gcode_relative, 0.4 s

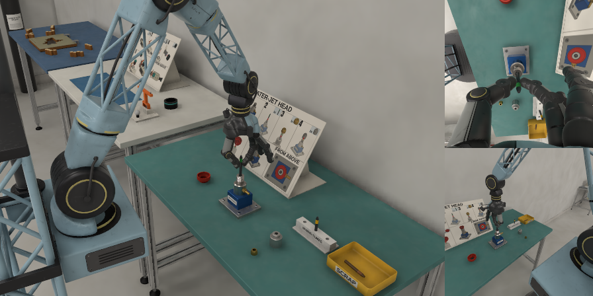R 586 154 983, 3 0 -100, 100 0 3, 4, tips 0 -16 175, 30 95 177, 0 11 177, -30 95 176. Camera -50 -953 1734, 40 78 -48, 89 -46 0

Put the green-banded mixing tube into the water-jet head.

G91 G1 X-0.3 Y-0.4 Z-5.0 A0.0 B0.0 C0.0 S0.0
